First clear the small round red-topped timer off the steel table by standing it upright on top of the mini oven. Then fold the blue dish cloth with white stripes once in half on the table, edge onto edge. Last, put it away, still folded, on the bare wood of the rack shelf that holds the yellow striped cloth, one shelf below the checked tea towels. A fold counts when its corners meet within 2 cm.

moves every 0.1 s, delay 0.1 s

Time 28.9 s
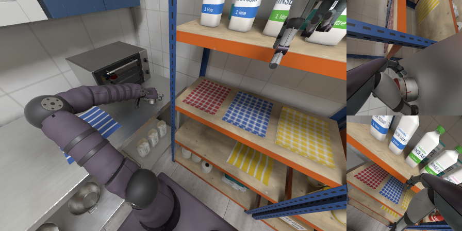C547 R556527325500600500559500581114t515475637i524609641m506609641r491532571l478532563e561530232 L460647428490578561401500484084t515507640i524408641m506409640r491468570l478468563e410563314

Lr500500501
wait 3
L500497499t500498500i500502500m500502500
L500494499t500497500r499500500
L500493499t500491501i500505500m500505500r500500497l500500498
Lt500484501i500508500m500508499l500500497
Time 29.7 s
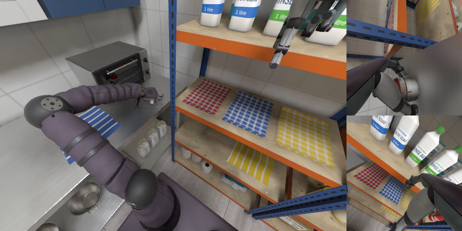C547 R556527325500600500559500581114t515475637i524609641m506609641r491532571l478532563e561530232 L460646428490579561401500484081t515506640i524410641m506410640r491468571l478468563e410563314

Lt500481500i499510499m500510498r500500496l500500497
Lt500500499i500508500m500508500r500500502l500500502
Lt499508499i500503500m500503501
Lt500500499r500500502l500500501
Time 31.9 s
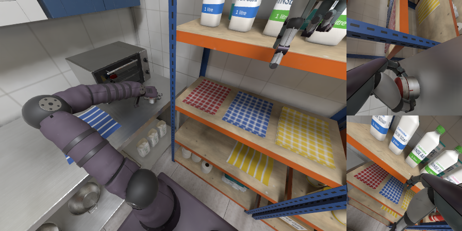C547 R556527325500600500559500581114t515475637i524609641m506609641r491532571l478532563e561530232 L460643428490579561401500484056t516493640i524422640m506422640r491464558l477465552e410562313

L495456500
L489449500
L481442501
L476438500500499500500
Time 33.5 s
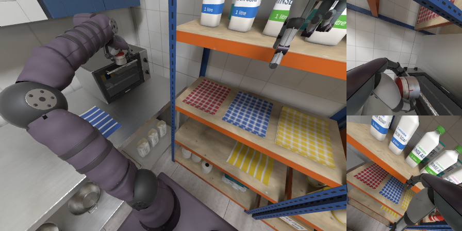C547 R556527325500600500559500581114t515475637i524609641m506609641r491532571l478532563e561530232 L420573432461579547423500436056t516493640i524422640m506422640r491464558l477465552e425544300

L443494527501480501500e490521537
L441499529501480501500e487529542
L441502531501480501500
L443504532500480501500
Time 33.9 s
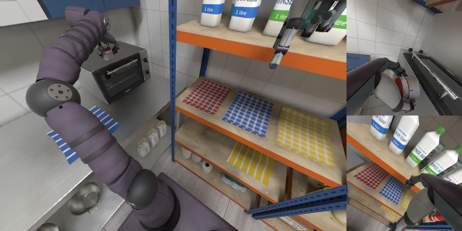C547 R556527325500600500559500581114t515475637i524609641m506609641r491532571l478532563e561530232 L403571440452579538438500421056t516493640i524422640m506422640r491464558l477465552e424549312

L456511525500484501500
L471519517500490501500
L486520508
L494516502501498501500
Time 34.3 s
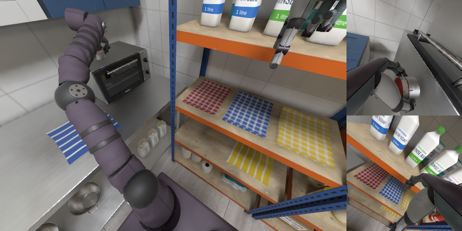C547 R557527325500600500559500581114t515475637i524609641m506609641r491532571l478532563e561530232 L386575449446580527455500411056t516493640i524422640m506422640r491464558l477465552e423560326

L499510499
L500505499t499483498r500499500l500499500
hold
hold
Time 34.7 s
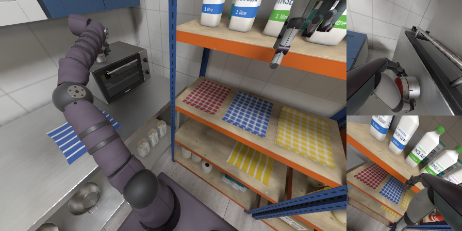C547 R557527325500600500559500581114t515475637i524609641m506609641r491532571l478532563e561530232 L385579449445579527456500410056t515493640i524422640m506422640r491464558l477465552e422561326

hold
L501498498
hold
hold
L501497498
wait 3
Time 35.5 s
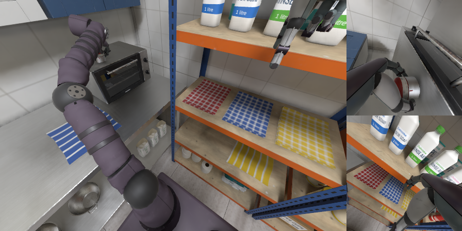C547 R557527325500600500559500581114t515475637i524609641m506609641r491532571l478532563e561530232 L385579450445579527456500410056t515493640i524422640m506422640r491463558l477464552e422561326

hold
Lt501483499
L500500498
L500502498
L500504497
L501505498
L501506498
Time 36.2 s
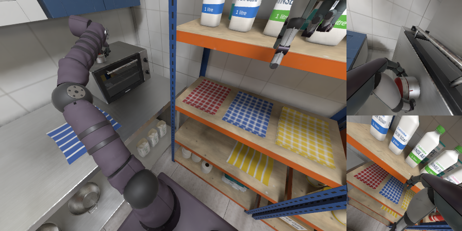C547 R557527325500600500559500581114t515475637i524609641m506609641r491532571l478532563e561530232 L385580449445579527456500410056t515493640i524422640m506422640r491463558l477464552e421561325

L500498498
Lt503482498
hold
hold
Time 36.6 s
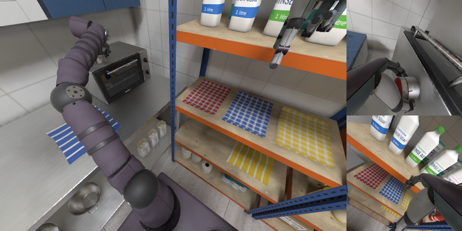C547 R557527325500600500559500581114t515475637i524609641m506609641r491532571l478532563e561530232 L385580450445579527456500410056t514493640i523422640m506422640r491463558l477464552e421561325

hold
hold
hold
hold
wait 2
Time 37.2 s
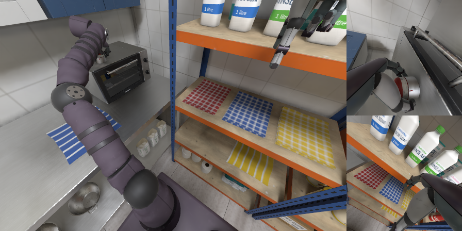C547 R557527325500600500559500581114t515475637i524609641m506609641r491532571l478532563e561530232 L385580449445579527456500410056t515493640i524422640m506422640r491463558l477464552e421561325

hold
hold
hold
hold
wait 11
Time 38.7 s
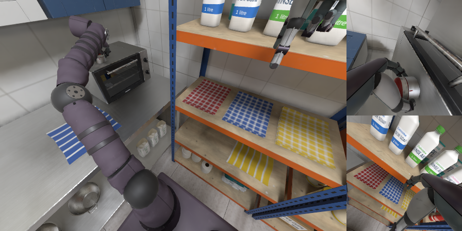C547 R557527325500600500559500581114t515475637i524609641m506609641r491532571l478532563e561530232 L385580449445579527456500410056t515493640i524422640m506422640r491463558l477464552e421561325

Lt503483498m500508499
hold
hold
hold
hold
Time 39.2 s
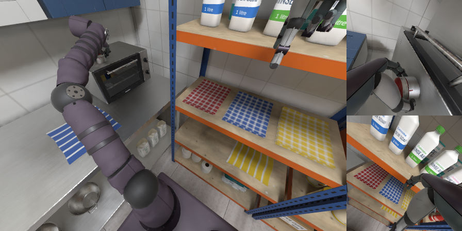C547 R557527325500600500559500581114t515475637i524609641m506609641r491532571l478532563e561530232 L385580449445579527456500410056t516493640i524422640m506422641r491463558l477464552e421561325

hold
hold
hold
hold
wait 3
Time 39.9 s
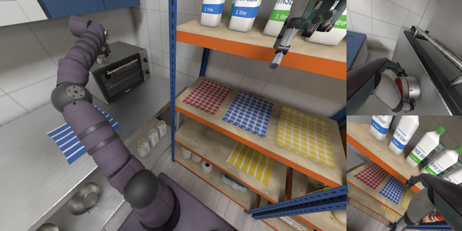C547 R557527325500600500559500581114t515475637i524609641m506609641r491532571l478532563e561530232 L385580449445579527456500410056t516493640i524422640m506422641r491463558l477464552e421561325

hold
hold
hold
hold
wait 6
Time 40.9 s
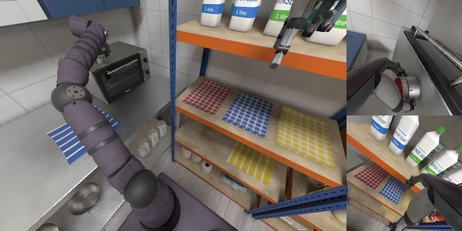C547 R557527325500600500559500581114t515475637i524609641m506609641r491532571l478532563e561530232 L385580449445579527456500410056t516493640i524422640m506422641r491463558l477464552e421561325

hold
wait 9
Lt501483498i499509499m500508498
hold
hold
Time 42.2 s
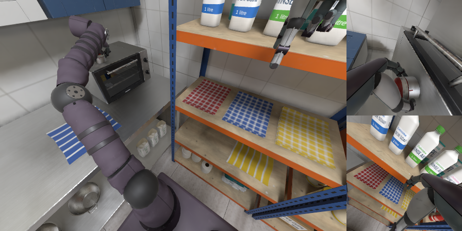C547 R557527325500600500559500581114t515475637i524609641m506609641r491532571l478532563e561530232 L385580449445579527456500410056t516493640i524422640m506422641r491463558l477464552e421561325

hold
hold
hold
hold
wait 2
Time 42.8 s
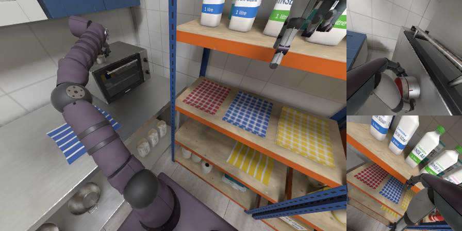C547 R557527325500600500559500581114t515475637i524609641m506609641r491532571l478532563e561530232 L385580449445579527456500410056t515493640i524422641m506422641r491463558l477464552e421561325

hold
hold
hold
hold
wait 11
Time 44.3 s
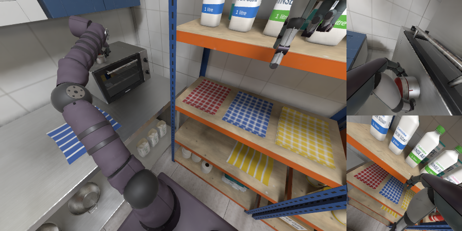C547 R557527325500600500559500581114t515475637i524609641m506609641r491532571l478532563e561530232 L385580449445579527456500410056t515493640i524422641m506422641r491463558l477464552e421561325

hold
hold
hold
hold
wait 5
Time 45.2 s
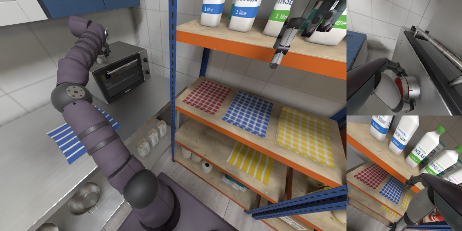C547 R557527325500600500559500581114t515475637i524609641m506609641r491532571l478532563e561530232 L385580449445579527456500410056t515493640i524422641m506422641r491463558l477464552e421561325

hold
hold
hold
hold
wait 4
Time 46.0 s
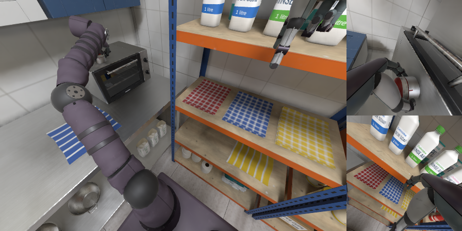C547 R557527325500600500559500581114t515475637i524609641m506609641r491532571l478532563e561530232 L385580449445579527456500410056t515493640i524422641m506422641r491463558l477464552e421561325

hold
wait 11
R499501499500499500500
R496502500501497500500t500501500
R492504502501494500500t500507502i500497500m500496500r500500498l500500499
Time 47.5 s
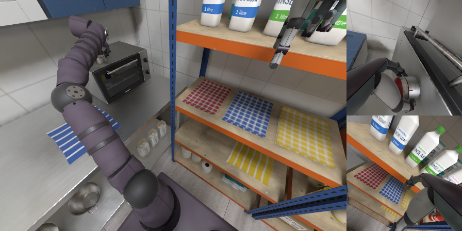C547 R556527325500600500559500581114t515475637i524609641m506609641r491532571l478532563e561530232 L385580449445579527456500410056t515493640i524422641m506422641r491463558l477464552e421561325

R489506503502491500500t500503501m500497500r500500499l499500500
R487508505502489501500 Lt500484499
R486509505503489501500t500500501r500500501l500500501 Lt500488499i499507499m500506498
R486509506503489501500i500498500m500498500 Lt500496500i500502500m500502500
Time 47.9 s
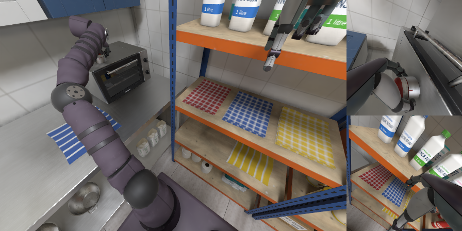C547 R553529326500600501551499586112t515479638i524606641m506607641r491532570l477532562e562530230 L385580449445579527456500410056t515493640i524422641m506422641r491463558l477464552e421561325

R486509505503489500500t500502501i500501500m501500500 Lt500501500i500499500m500499500
R486509505502489501500t500507502i500497500m500497500r500500499l500500499 Lt500503500i500497500m500497500
R485509505502488501500t500503501i500495500m500495500r501500500l500500499 Lt501500500i500499500m500499500
R483511507503487501500t500511503i500493501m500493500r500500499 Lt500502500i500498500m500498500
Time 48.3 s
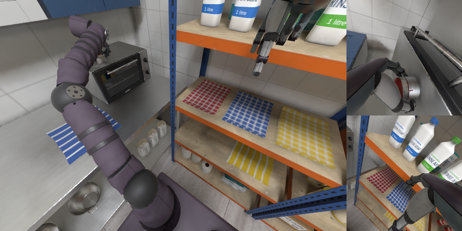C547 R549532329499600504541497591110t515480639i524606641m507606641r491532570l478531563e563530228 L385580449445579527456500410059t515495640i524421641m506421641r491463558l477464552e421561325

R480512508503485501500t500500499i500496500m500496500r500500501l500500501 Lt500506500i500494500m500494500r500501501l500501501
R477514509504484501500t500504501i500497500m500497500r500500499l500501500 L501497498t500507500m500493500r500502506l501502505
R475515510504483501500t500515502i499490500m500491500r500500496l500501497 L501496498t500505500m500496500r500502506
R473517511504482501500t500501500i500499500m500498500r500499500l500499500 L502493498t500505500i500496500m500495500r500502507l500501506
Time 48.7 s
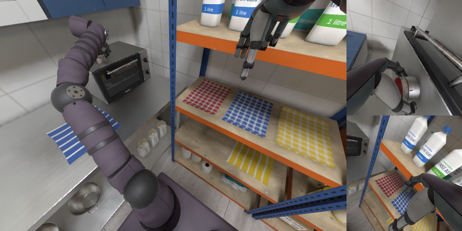C547 R543535332498600506526495596096t515488641i524599641m506599641r491532570l478532563e564530226 L385580449445579527456500410068t515499640i524416641m506416641r491464558l477465553e421561325

R472518512504481501500t500510500i500494500m500493499r500500499l500500499 L504489497i500496500r500502506l500502505
R469519514504480501500t500491497i501501500m500501500r500500503l500500502 L511475494r500502505l500502505
R467521515505479501500t500496497i500497499m500498500 L518460489t500501500r500501503
R464523516505479501500t500494498m500498500 L520451483500499500500
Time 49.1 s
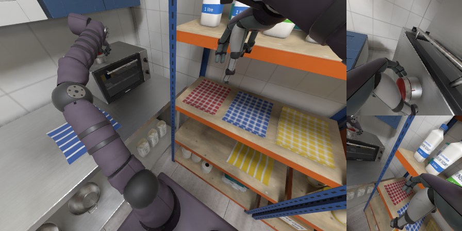C547 R532542337495599510502490599081t515497642i524592641m506592640r491532568l478532561e564530226 L386577449445579527456500410080t515505640i524411641m506410641r491468568l478468561e422560326

R463524517505478501500t500508501i500495500m500493500r500500498l500500499 L515454475500497498500r500500501
R461524517505477501500t500504500i500498500m500497500r500500499l500499500 L500468464501493495500t500495501i500503500m500503500r501500500
R462524518505477501500t500511501i500494500m500496500r500500498l500500499 L485482454501489493500t500496500i500505500m500505500r500500501
R462524517505477502500t500499499i500498500m500499500r500500501l500500501 L475493446501486491500t500496500
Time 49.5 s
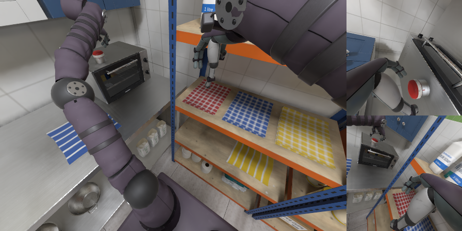C547 R519550344491599513477485596077t515496641i524589641m506588640r491532569l478532562e563530230 L390562442446580526459502409079t515505640i524411641m506411641r491468570l478468562e426554322

R463524517505477502500t500503500i500496500m500496500 L472498443501485490500t500498499i500505500m500505500e521466457
R464524517505477502500t500515500i499490500m500489499r500501498l500500498 L472500443501484490500t500497500i500503500e531467465
R466522517505478502500t500502500i500498500m500498500r500500501l500499500 L473501445500485491500t500497500r500500499e538471476
R471519514504481501500t500498499i501500500m500501500l500500501 L477501455500487492500t500499500i500501500
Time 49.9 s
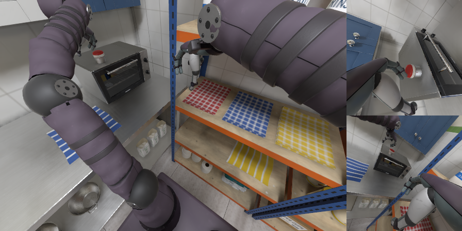C547 R508557350487598515455481587071t515499640i524585640m506585640r491532569l478532563e563531238 L383561426450585520472506404069t515501640i524416641m506416641r491468571l478468562e432543307

R478513510503486501500 L482501465500490494500t500493500i500505499m500505499r500500498l500500499
R487508506502492501500i500501500 L490500479t500499500i500502500m500502500r500500501l500500501
R494503502501496501500 L496499488t500492500i500505500m500505499r500500498l500499498
Lt500502500i500498501m500498501r500500501l500500501
